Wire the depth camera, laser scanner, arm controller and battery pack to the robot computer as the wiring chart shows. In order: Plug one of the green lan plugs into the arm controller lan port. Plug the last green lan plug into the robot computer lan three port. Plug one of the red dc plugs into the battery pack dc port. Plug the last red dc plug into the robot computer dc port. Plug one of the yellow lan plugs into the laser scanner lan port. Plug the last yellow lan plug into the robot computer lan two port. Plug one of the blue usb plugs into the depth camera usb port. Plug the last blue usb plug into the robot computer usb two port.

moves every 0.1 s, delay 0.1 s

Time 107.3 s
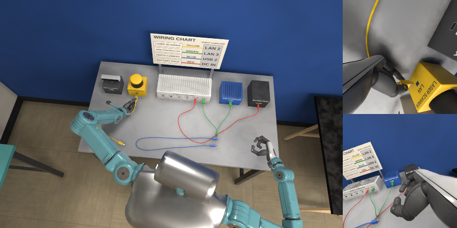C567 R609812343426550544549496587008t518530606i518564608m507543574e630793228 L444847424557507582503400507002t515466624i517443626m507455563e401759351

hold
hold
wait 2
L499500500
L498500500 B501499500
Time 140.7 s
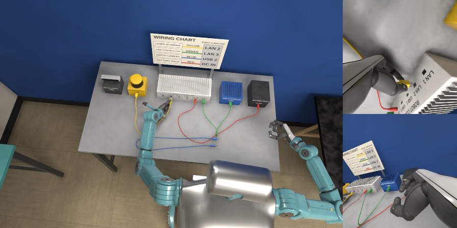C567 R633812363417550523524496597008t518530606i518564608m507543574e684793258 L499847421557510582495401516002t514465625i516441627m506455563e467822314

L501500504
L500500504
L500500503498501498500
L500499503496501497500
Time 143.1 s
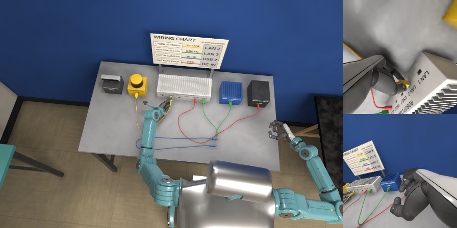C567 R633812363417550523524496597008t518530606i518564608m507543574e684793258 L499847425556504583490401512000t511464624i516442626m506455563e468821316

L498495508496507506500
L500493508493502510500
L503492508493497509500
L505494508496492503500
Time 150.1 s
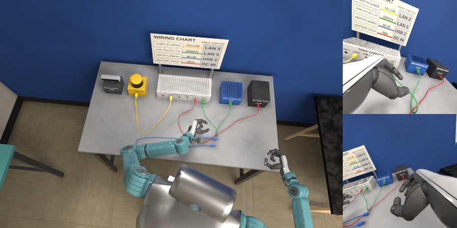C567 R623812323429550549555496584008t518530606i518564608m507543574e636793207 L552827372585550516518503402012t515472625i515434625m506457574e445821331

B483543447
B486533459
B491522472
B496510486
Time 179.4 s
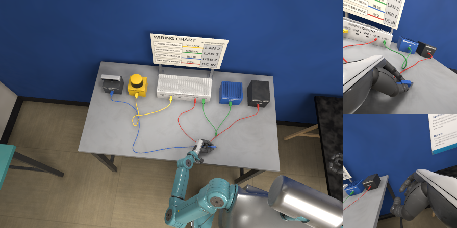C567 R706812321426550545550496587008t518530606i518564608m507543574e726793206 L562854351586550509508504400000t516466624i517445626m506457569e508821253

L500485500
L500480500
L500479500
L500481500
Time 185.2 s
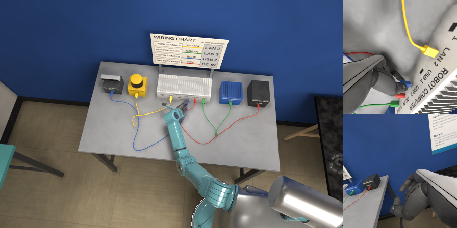C567 R705812321426550545550496587008t518530606i518564608m507543574e726793206 L526848421555510583497401515000t514464625i516444626m506455563e522820316

Li503522491
Lt504480493
hold
hold
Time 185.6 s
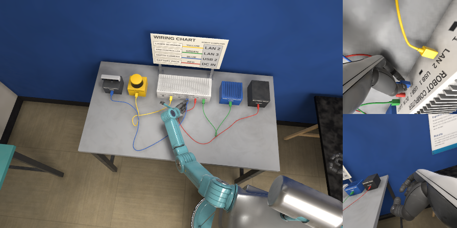C567 R705812321426550545550496587008t518530606i518564608m507543574e726793206 L525848421559510580493402518000t513464624i516444626m506455563e521817319

L499499503500503496500t505471488i506530485
L498499504500506494500t507465483i508536480
L500496504497503498500t507465483i508536479
L502493504495498506500
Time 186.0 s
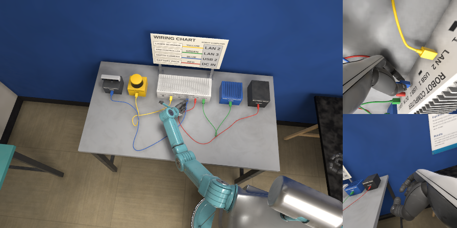C567 R705812321426550545550496587008t518530606i518564608m507543574e726793206 L525848422563508577489402519000t512463624i516444626m506455563e520815322

L505493504497493510500
L506495505502491509500
L505498506507493501500
L503500508510497493500
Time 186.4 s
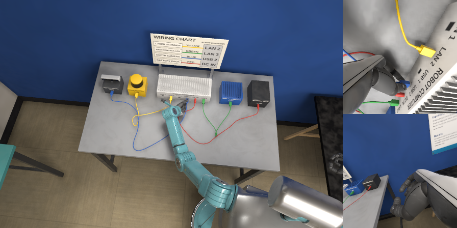C567 R705812320426550545550496587008t518530606i518564608m507543574e726793206 L525847422556518581498403523000t512463624i516444626m506455563e520817319

L501500510509503490500
L500498511506507492500
L499493511501508498500
L499490511497507505500
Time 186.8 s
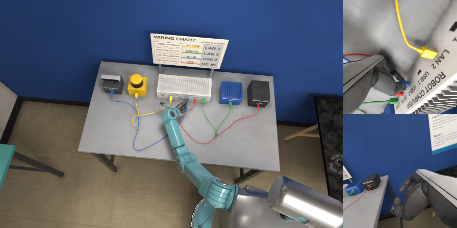C567 R705812320426550545550496587008t518530606i518564608m507543574e726793206 L526847423559504580488402514000t511462624i516444626m506455563e521817320

L501489508494502510500
L502489507495496510500
L503492507500495502500
L503496506505496495500
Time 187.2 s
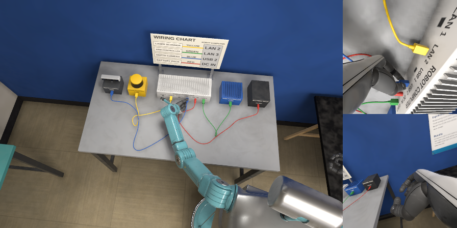C567 R705812320426550545550496587008t518530606i518564608m507543574e726793206 L525846424561517577499403523000t512460623i516442627m506455563e520813324

L502499503506497494500
L502499500
L502499500
hold
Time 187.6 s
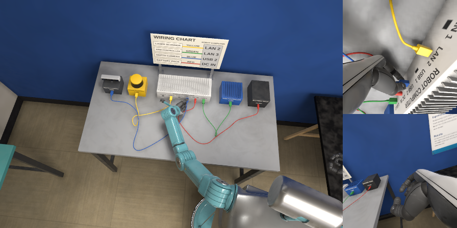C567 R705812321426550545550496587008t518530606i518564608m507543574e726793206 L525846424559511580493402519000t512460624i516442627m506455563e521815321

hold
L501499500
L501500499
hold
hold
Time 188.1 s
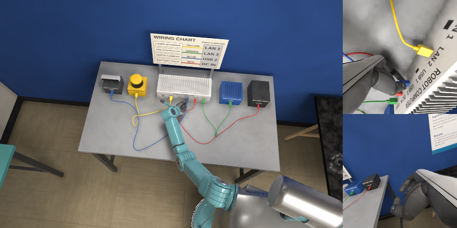C567 R705812321426550545550496587008t518530606i518564608m507543574e726793206 L526847423559510580493402518000t513461624i516442627m506455563e521816321

L501499500t503483493i504521492
Lt499500500i499500500
Lt499501500i498499500
L498500500t499502500i494499499
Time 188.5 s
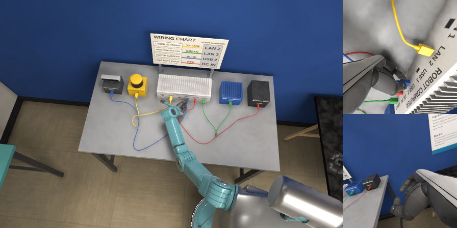C567 R706812321426550545550496587008t518530606i518564608m507543574e726793206 L526846423559510580493402518000t514461624i522442627m506455563e521816320

L496501495t500502500i498499499
L493499489t501502499i499498499
L488495482t501508500i498493499m500502503e488506483
L484488477t502509500i499492498m500501504
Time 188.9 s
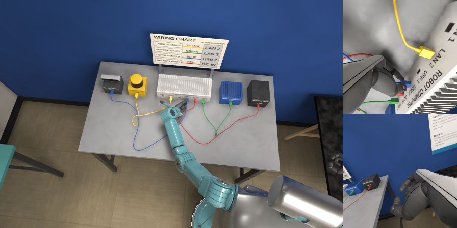C567 R706812321426550545550496587008t518530606i518564608m507543574e726793206 L524846421559510580493402518002t513464624i516439627m506455563e520817319

L482471470t502507501i499495499m500501507
L484456465i500499500m500500504
L487455464
L490463466i500502500m500500502
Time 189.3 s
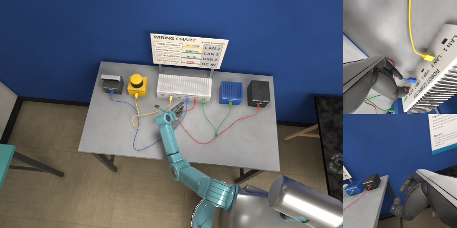C567 R705812321426550545550496587008t518530606i518564608m507543574e726793206 L517835409558510581493402518013t515473624i515432625m506456569e513820308

L492475473
L494484481500501500500m500500502
L497492491m500500502
Lm500500502
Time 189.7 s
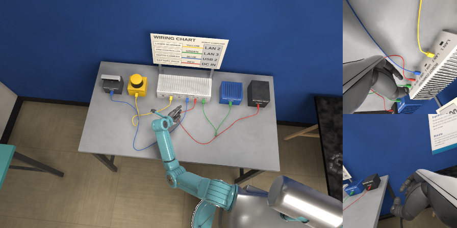C567 R706812321426550545550496587008t518530606i518564608m507543574e726793206 L514824398558511580493402518013t515473625i515433625m506457571e508820301

L500500500m500500502
Lm500500502
Lm500500502
hold
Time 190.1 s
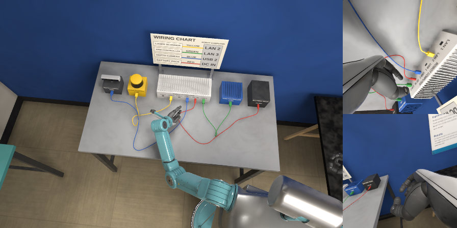C567 R705812321426550545550496587008t518530606i518564608m507543574e726793206 L514823397559510580493402518013t515473625i515433625m506457573e508820301

hold
hold
hold
hold
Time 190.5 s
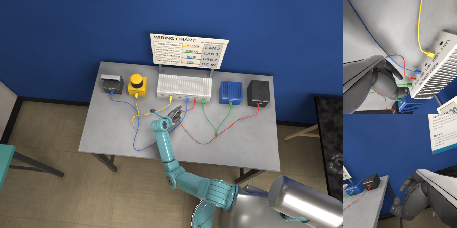C567 R705812321426550545550496587008t518530606i518564608m507543574e726793206 L514823397559510580493402518012t515473625i515434625m506457574e508820301

done
